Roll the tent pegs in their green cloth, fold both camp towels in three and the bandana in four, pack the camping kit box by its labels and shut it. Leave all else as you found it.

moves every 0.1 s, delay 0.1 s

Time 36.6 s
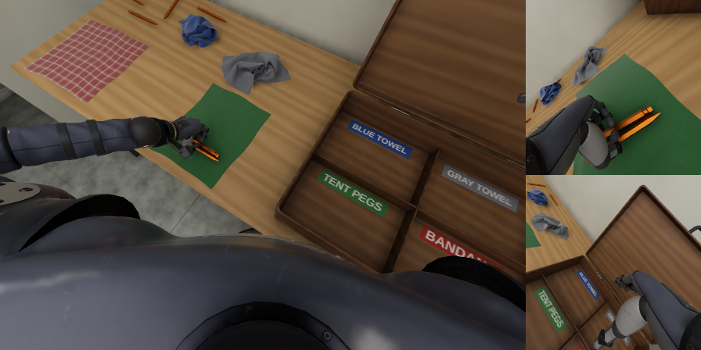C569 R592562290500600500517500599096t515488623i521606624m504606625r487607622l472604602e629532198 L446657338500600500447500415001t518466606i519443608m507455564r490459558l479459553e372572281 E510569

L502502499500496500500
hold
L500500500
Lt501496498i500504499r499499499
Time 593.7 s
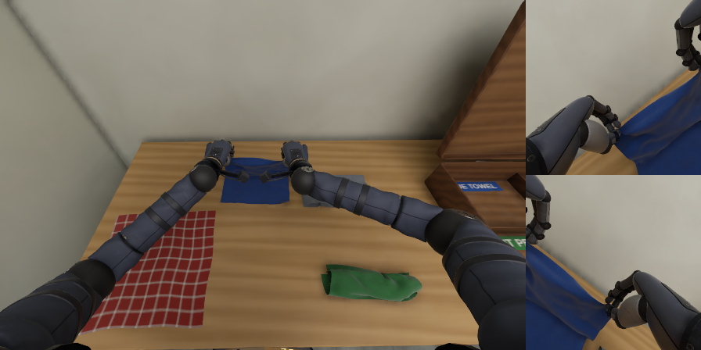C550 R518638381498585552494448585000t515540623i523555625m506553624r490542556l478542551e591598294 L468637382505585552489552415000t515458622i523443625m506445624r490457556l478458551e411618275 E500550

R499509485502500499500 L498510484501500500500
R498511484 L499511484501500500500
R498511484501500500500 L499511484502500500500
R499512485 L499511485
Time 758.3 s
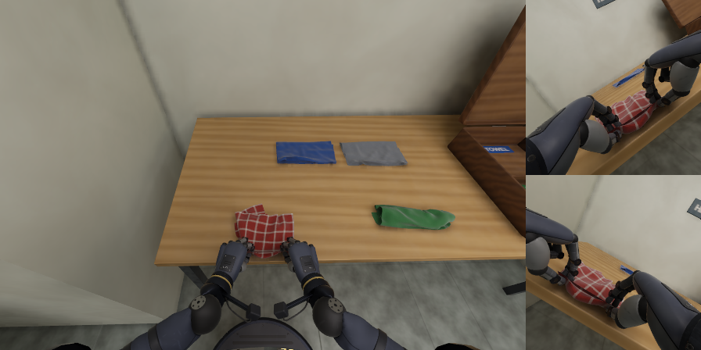C550 R515664310473585546492450586000t515540623i523555625m506555624r490543556l478542551e594623218 L487664310526586545485549414000t516461623i524445625m506446624r489457556l478458551e405625221 E500550

hold
hold
L499499500
L499499501
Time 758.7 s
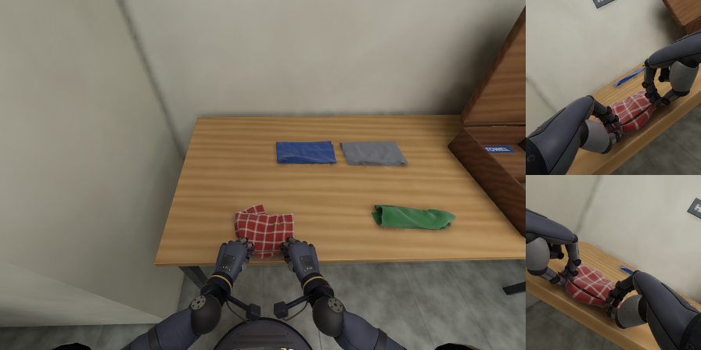C550 R515664310473585546492450586000t515540623i523555625m506555624r490543556l478542551e594623218 L487664310526586544485549414000t516461623i524445625m506446624r489457556l478458551e405625221 E500550

hold
hold
hold
R501491510498500500500 L499491510498500500500
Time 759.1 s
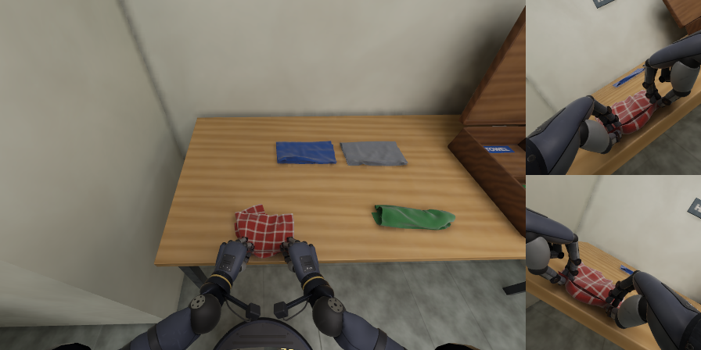C550 R515664310473585546492450586000t515540623i523555625m506555624r490543556l478542551e594623218 L487664310526586544485549414000t516461623i524445625m506446624r489457556l478458551e405625222 E500550

R501483520495500500500 L499483520495500500500
R501481525494500500500e509500535 L500480525494500500500
R501480525494500500500e508499536 L500480525494500500500
R501478524494500500500e505498536 L500478524494500500500
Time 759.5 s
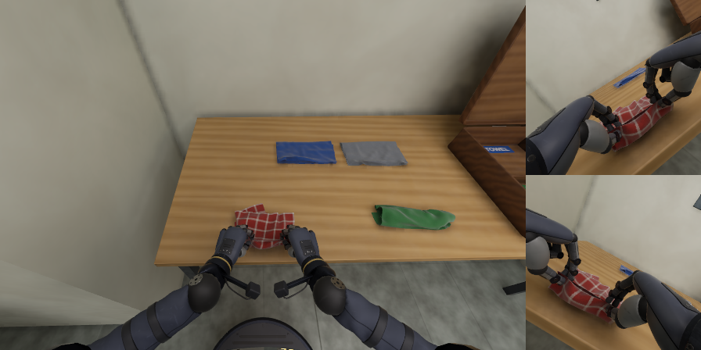C550 R515656319473588539492457590000t515540623i523555625m506555624r490543556l478542551e597624231 L487656319526589538485542411000t516461623i524445625m506446624r489457556l478458551e403625234 E500550

R501475523494500499500e503497536 L500475522494500500500
R500474523494500499500e502497536 L499475523494500500500
R500475524493500500500 L499475524494500500500
R500475524493500500500 L499475524494500500500
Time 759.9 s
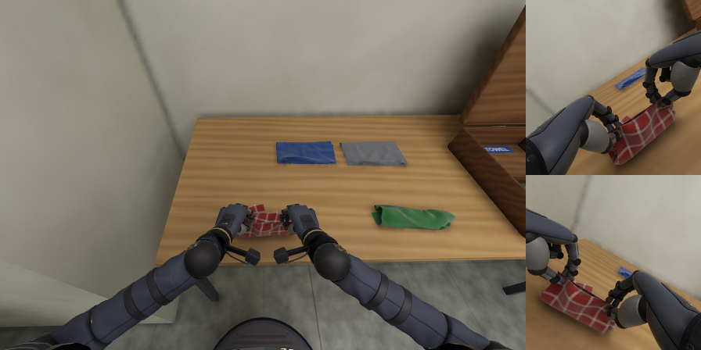C550 R515646329473591531492466594000t515540623i523555625m506555624r490543556l478542551e598622247 L487646329526592530485534407000t516461623i524445625m506446624r489457556l478458551e403624249 E500550

R501474523494500500500 L499474523494500500500
R501474522495500500500 L499473523494500500500e503490536
R501473522495500500500 L500473522494500501500e504488536
R500473523494500500500 L499473522495500500500
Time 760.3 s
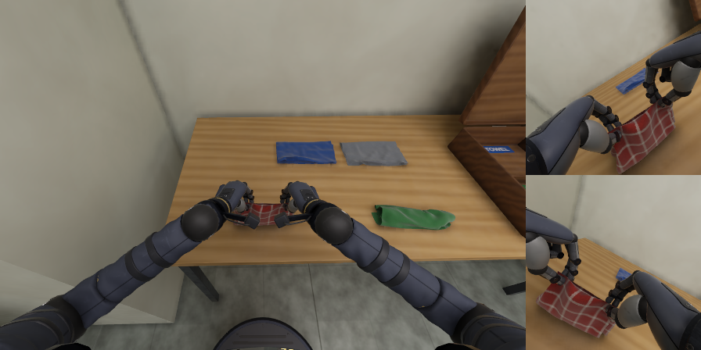C550 R515635339473593523492474596000t515540623i523555625m506555624r490543556l478542551e596620262 L487634339526594521485525404000t516461623i524445625m506446624r489457556l478458551e405620265 E500550

R500473523494500500500 L499473522495500500500
R501473522495501500500 L499473522494500500500
R501474521495501501500 L499473521495500501500
R500479517496500507500 L500471518496500507500
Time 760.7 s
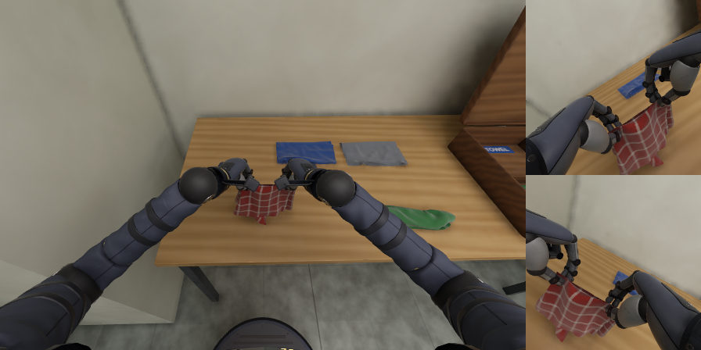C550 R515623348473595515492482598000t515540623i523555625m506555624r490543556l478542551e592615275 L487623348526596513485518403000t516461623i524445625m506446624r489457556l478458551e408615278 E500550

R499483514497500514500 L500468514497499514500
R499486512498500517500 L500467512498499517500
R499487511498500517500 L501470510498500517500
R497494507499500516500 L500478507499500516500
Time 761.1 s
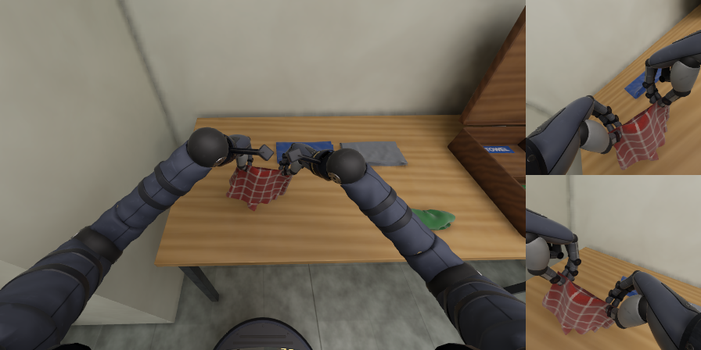C550 R513616354452587511495485599000t515540623i523555625m506555624r490543556l478542551e592615276 L486610353503599509482510402000t516461623i524445625m506446624r489457556l478458551e416604294 E500550

R494502503500500516500e502507487 L498487504500500515500
R492506501500500515500 L498491501500500515500
R493505501500501515500 L499491501500500515500
R493506501500501515500 L500491501500500514500
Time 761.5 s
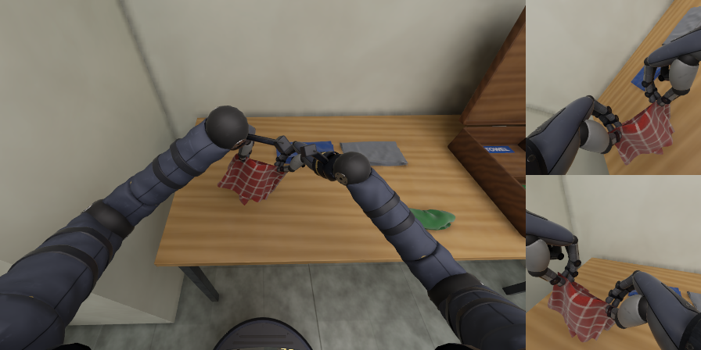C550 R510617355434574510499485599000t515540623i523555625m506555624r490543556l478542551e592618270 L485605355480598509481505402000t516461623i524445625m506446624r489457556l478458551e422597302 E500550

R493506501500500514500 L500492501500500514500
R492506501500500514500 L500492501500500514500
R491506501500500515500 L499492501500500514500e510482512
R489509500500500516500 L499496501500500515500e507476513
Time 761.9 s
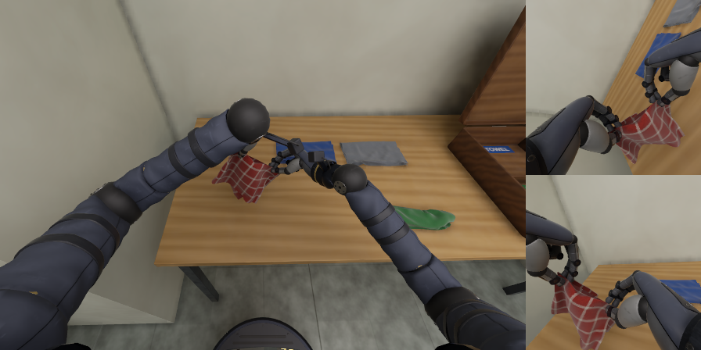C550 R505619355419558510502485599000t515540623i523555625m506555624r490543556l478542551e589622265 L484601355460591509480501402000t516461623i524445625m506446624r489457556l478458551e427590308 E500550

R487511500500500516500 L500499500500500516500e502462517
R486513500500500516500 L499501500499500517500e501453518
R485513500501500517500 L498501500499500517500e504452515
R484512499500500517500 L498502500500500516500e510455512
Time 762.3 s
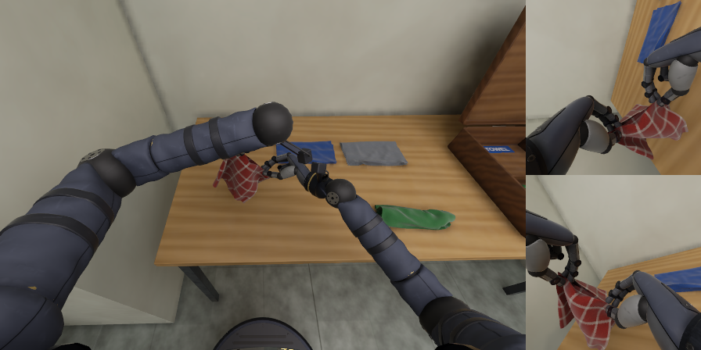C550 R499623355407536510505486599000t515540623i523555625m506555624r490543556l478542551e587624261 L482601355438578508480495402000t516461623i524445625m506446624r489457556l478458551e429571315 E500550

R486511499500501516500e504497505 L498501500500500515500e512463508
R492507500500501510500e506495506 L499500500500500509500
R499503501
hold
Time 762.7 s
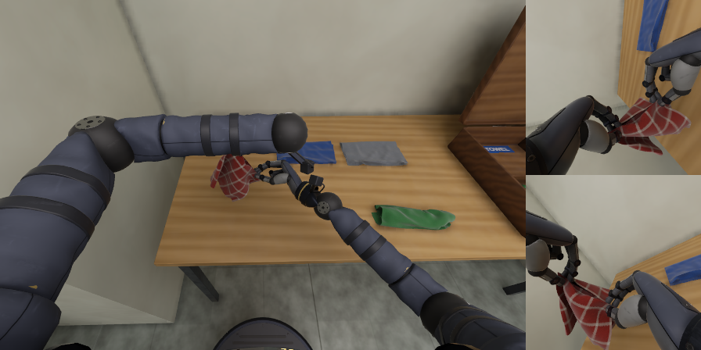C550 R495625355403521511508487599000t515540623i523555625m506555624r490543556l478542551e588623263 L481601355427568509482493402000t516461623i524445625m506446624r489457556l478458551e432562317 E500550

hold
hold
hold
hold
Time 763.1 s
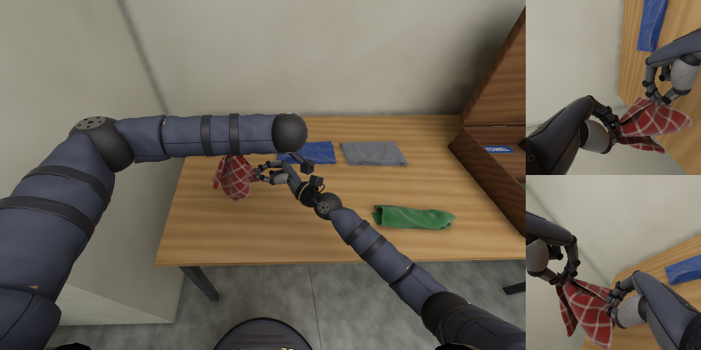C550 R495625355403521511508487599000t515540623i523555625m506555624r490543556l478542551e588623263 L481601355428568509481493402000t516461623i524445625m506446624r489457556l478458551e432562317 E500550

hold
hold
hold
hold
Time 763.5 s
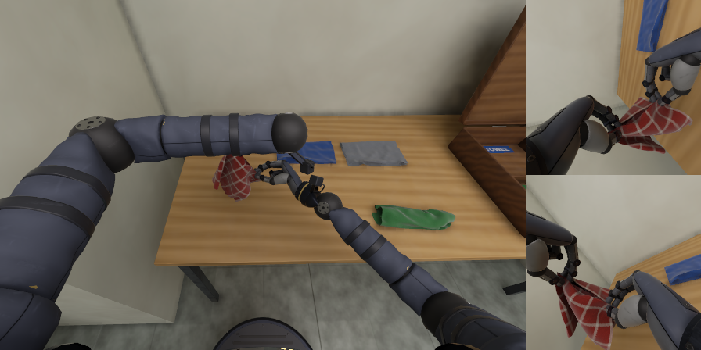C550 R495625355403521511508487599000t515540623i523555625m506555624r490543556l478542551e588623263 L481601355428569509481493402000t516461623i524445625m506446624r489457556l478458551e432562317 E500550

hold
hold
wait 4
R506496501500500493500 L500500501500500493500e493492500
R512492502500500486500 L501501503500500486500e485490499
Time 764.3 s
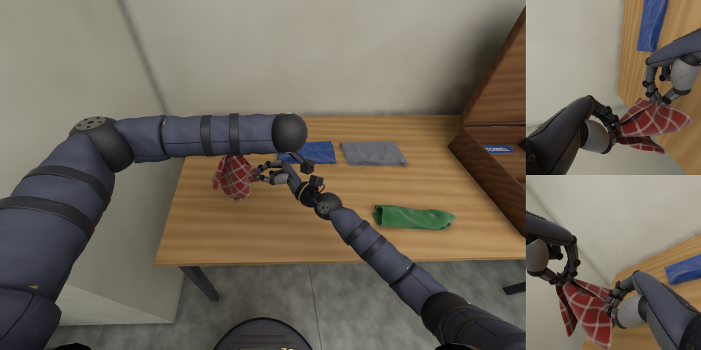C550 R496625355404525510507487599000t515540623i523555625m506555624r490543556l478542551e587624262 L481601355430571509481494402000t516461623i524445625m506446624r489457556l478458551e431560317 E500550

R515490504500500483500 L501501503500500484500
R515491504500500483500 L501502503500500483500
R515491505500500483500 L501502504500500483500
R515491505500500483500 L501503504500500483500
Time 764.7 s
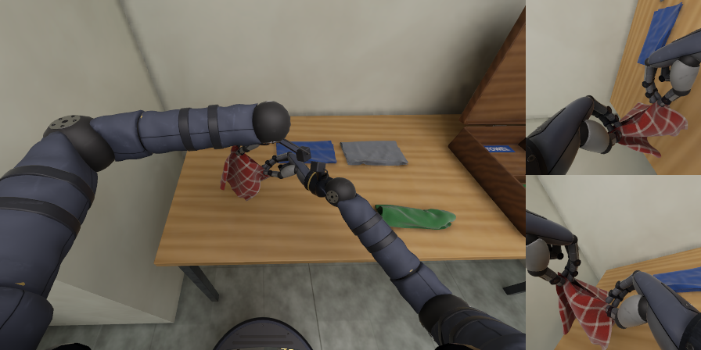C550 R503621357413549511504486599000t515540623i523555625m506555624r490543556l478542551e588623264 L483602357450586509480499402000t516461623i524445625m506446624r489457556l478458551e422562315 E500550

R512493504500500484500 L501506504500500484500
R509496504501500485500 L500509504500500485500
R508498504501500486500 L500510504500500486500
R507498504500500486500 L500510504500500486500
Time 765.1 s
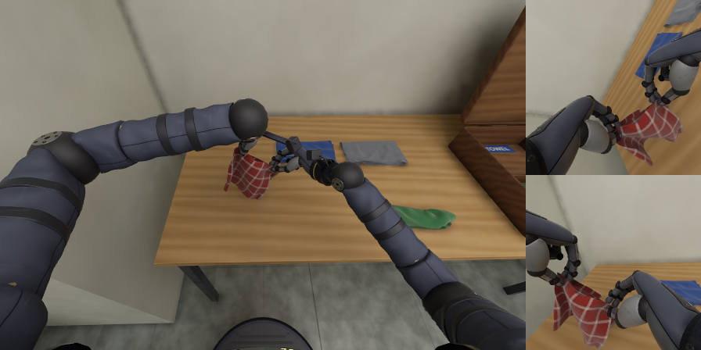C550 R508620359427567511501484599000t515540623i523555625m506555624r490543556l478542551e590619269 L484606359472595509480503402000t516461623i524445625m506446624r489457556l478458551e415568312 E500550

R507497504500500485500 L500511504500500486500
R507497504500500485500 L500511504500500485500
R507497504500499486500 L501511504500500485500
R507498504500499486500 L500512504501500485500
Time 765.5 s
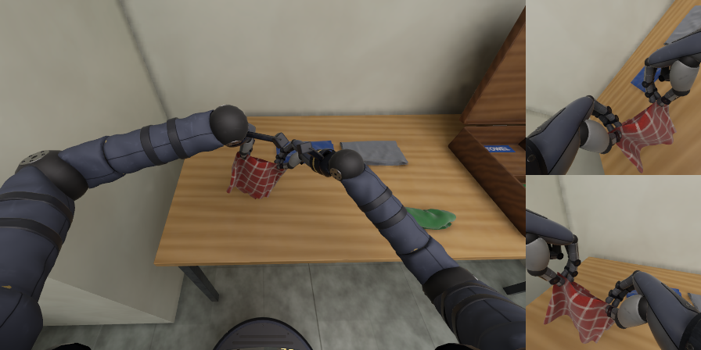C550 R512620361443582511497484599000t515540623i523555625m506555624r490543556l478542551e591615276 L485611361493599509482507402000t516461623i524445625m506446624r489457556l478458551e407574307 E500550

R506505506501500484500 L500520506502500485500
R503511507502501483500 L500528507502500484500
R502513508502501483500 L499531508502500483500
R501512508502500484500 L498530508502500484500
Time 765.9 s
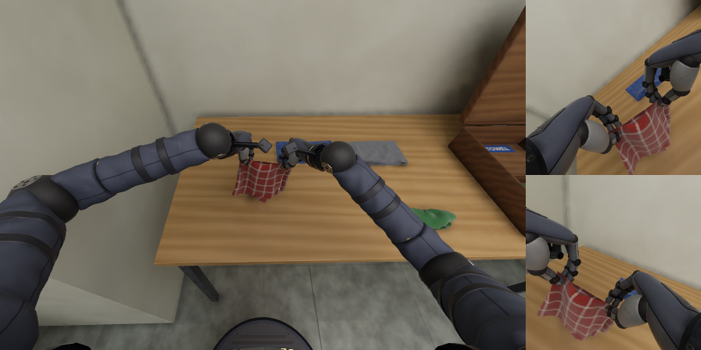C550 R514624364465593513494483598000t515540623i523555625m506555624r490543556l478542551e588613282 L486621364517598511484514402000t516461623i524445625m506446624r489457556l478458551e401584299 E500550

R501508505501500490500 L499519504502500490500
L499506501501500496500
L500500500
hold
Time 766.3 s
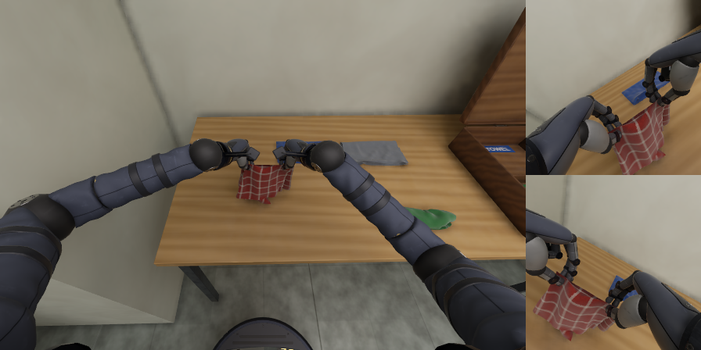C550 R515626366473595514492483598000t515540623i523555625m506555624r490543556l478542551e587612284 L487626365526596512485517403000t516461623i524445625m506446624r489457556l478458551e399588296 E500550

hold
hold
hold
R501507493502500500500 L500507494502500500500
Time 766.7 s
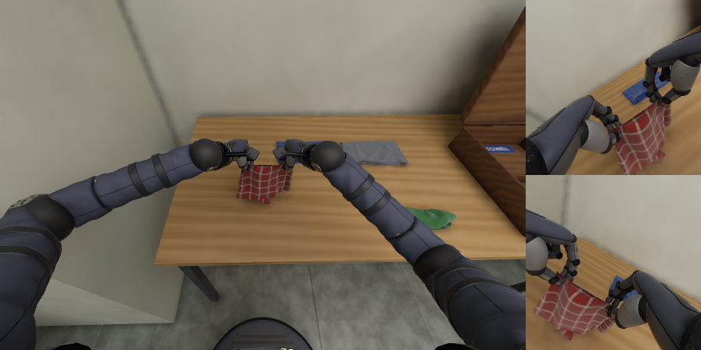C550 R515626365473595514492483598000t515540623i523555625m506555624r490543556l478542551e587612283 L487626365526596512485517403000t516461623i524445625m506446624r489457556l478458551e399588296 E500550

R501515487503500500500 L501514487503500500500
R501517484503500500500 L500517484503500500500
R500516484504500500500 L499516484504500500500
R500516484504500500500 L500516484504500500500
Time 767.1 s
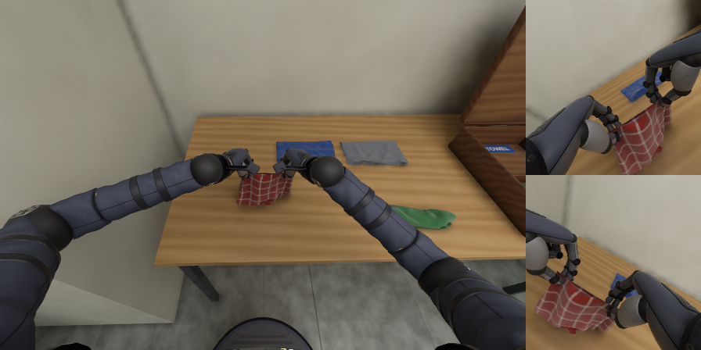C550 R515633360473594519492478597000t515540623i523555625m506555624r490543556l478542551e589616276 L487633359526595517485522403000t516461623i524445625m506446624r489457556l478458551e397594291 E500550

R500515483503500500500 L500515483503500500500
R500514483503500500500 L500514482503500500500e496508487
R501515482504500500500 L500514482504500500500e496508487
R501515482504500500500 L500514482504500500500
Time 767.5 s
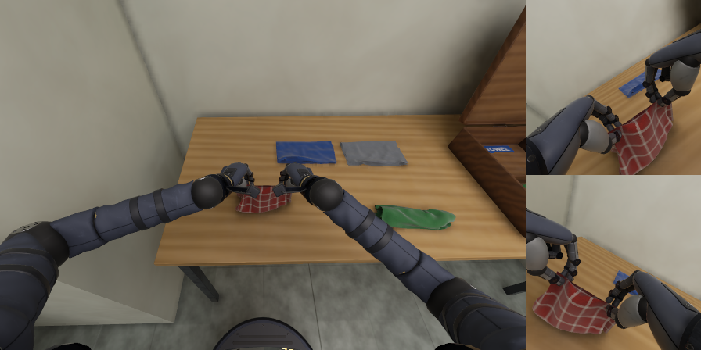C550 R515640352473593524492473596000t515540623i523555625m506555624r490543556l478542551e591620266 L487640352526594522485527405000t516461623i524445625m506446624r489457556l478458551e396599285 E500550

R500515482503500500500 L500515482503500500500
R500514483503500500500 L500515483503500500500
R500514483503500500500 L499515483503500500500
R500513482503500500500 L500513482503500500500
